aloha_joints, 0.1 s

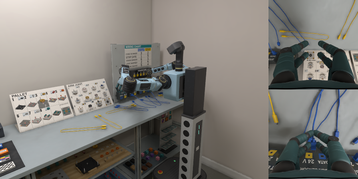R joints 107 30 -117 81 108 -76 -52, 542 -160 90, -1 0 -100, -12 99 0, 0, tips 19 -4 131, 19 6 131, -19 13 130, -19 -12 130. L joints 132 85 -114 124 93 -91 -52, 424 341 206, 27 0 -96, 0 100 0, 24, tips 19 20 131, 19 -20 131, -19 -20 131, -19 20 131. Torso joints 680. Base. Camera -796 1302 626, 71 -65 -25, -68 -73 -2
[2.309, 1.476, -1.989, 2.156, 1.626, -1.583, -0.902, 0.22, 0.019, 0.020, 0.131, 0.019, -0.020, 0.131, -0.019, -0.020, 0.131, -0.019, 0.020, 0.131, 1.874, 0.526, -2.039, 1.414, 1.891, -1.318, -0.904, 0.00, 0.019, -0.004, 0.131, 0.019, 0.006, 0.131, -0.019, 0.013, 0.130, -0.019, -0.012, 0.130, 0.680, 0.000, 0.000, 0.000]

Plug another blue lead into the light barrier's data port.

[2.309, 1.476, -1.989, 2.155, 1.625, -1.583, -0.903, 0.22, 0.019, 0.020, 0.131, 0.019, -0.020, 0.131, -0.019, -0.021, 0.131, -0.019, 0.020, 0.131, 1.912, 0.707, -2.064, 1.510, 1.846, -1.327, -0.911, 0.00, 0.019, 0.023, 0.112, 0.019, -0.033, 0.099, -0.019, -0.024, 0.105, -0.019, 0.024, 0.104, 0.680, 0.000, 0.000, 0.000]
